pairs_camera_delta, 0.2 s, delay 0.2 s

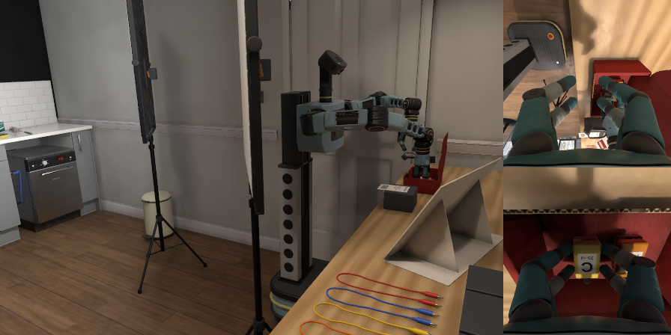R 787 65 1771, 8 97 23, 52 -24 82, 38, tips 19 -27 131, 19 27 131, -19 27 131, -19 -27 131. L 792 -96 1921, -6 100 1, 85 6 -52, 30, tips 19 23 131, 19 -23 131, -19 -23 131, -19 23 131. Base. Camera 1392, -4 -97 -25

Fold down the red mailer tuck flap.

R: position x=+0 y=-4 z=-1 grip=+1 thumb thumb_x=+0 thumb_y=-1 thumb_z=+0 index index_x=+0 index_y=+0 index_z=+0 middle middle_x=+0 middle_y=+1 middle_z=+0 ring ring_x=+0 ring_y=-1 ring_z=+0 | L: grip=-1 thumb thumb_x=+0 thumb_y=-1 thumb_z=+1 index index_x=+0 index_y=+1 index_z=+0 middle middle_x=+0 middle_y=+0 middle_z=+0 ring ring_x=+0 ring_y=-1 ring_z=+1 | base forward=+0 left=+0 turn_left=+0.0
